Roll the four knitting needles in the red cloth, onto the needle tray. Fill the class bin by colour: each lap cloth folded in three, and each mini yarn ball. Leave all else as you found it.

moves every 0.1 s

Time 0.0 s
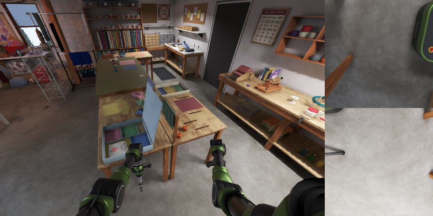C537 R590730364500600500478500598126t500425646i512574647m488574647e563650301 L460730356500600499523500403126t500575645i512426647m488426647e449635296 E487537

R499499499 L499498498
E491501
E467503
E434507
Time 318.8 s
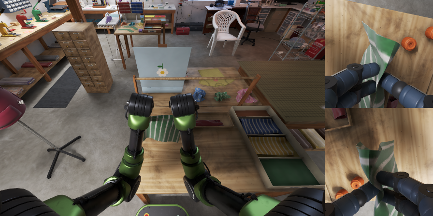C548 R517633352502598517492517402000t500492643i512506645m488506645e536652280 L478633352499598518491482598000t500509643i512492645m488492645e460652279 E500548

R500499499
hold
hold
hold
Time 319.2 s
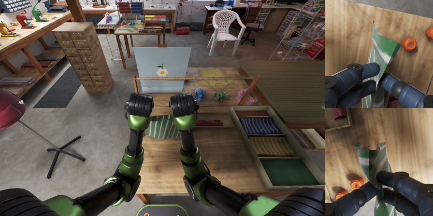C548 R517633352502598517492517402000t500492643i512506645m488507645e536652280 L478633351499598517491482598000t500509643i512492645m488492645e460652280 E500548

hold
hold
hold
hold
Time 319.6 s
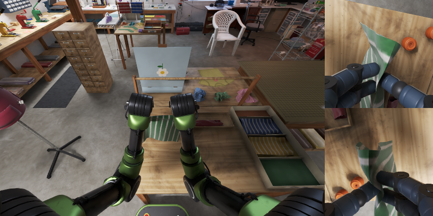C548 R517633352502598517492517402000t500492643i512506645m488507645e536652280 L478633351499598517491483598000t500509643i512492645m488492645e460652280 E500548

hold
hold
hold
hold
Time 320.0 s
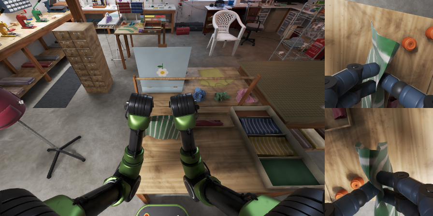C548 R517633352502598517492517402000t500492643i512506645m488507645e536652280 L478633352499598517491483598000t500509643i512492645m488492645e460652280 E500548

hold
hold
hold
hold
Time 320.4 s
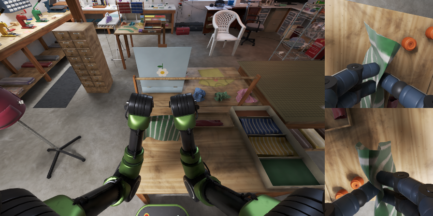C548 R517633352502598517492517402000t500492643i512506645m488507645e536652280 L478633351499598517491483598000t500509643i512492645m488492645e460652280 E500548

hold
hold
hold
hold
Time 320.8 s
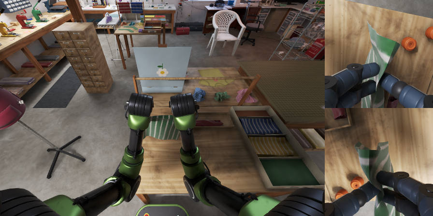C548 R517633352502598517492517402000t500492643i512506645m488507645e536652280 L478633351499598517491483598000t500509643i512492645m488492645e460652280 E500548

hold
hold
hold
hold
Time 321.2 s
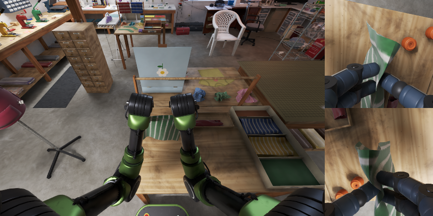C548 R517633352502598517492517402000t500492643i512506645m488507645e536652280 L478633351499598517491483598000t500509643i512492645m488492645e460652280 E500548

hold
hold
R500496506501500500500 L500496506501500500500
R499491514502500500500 L500492514502500500500
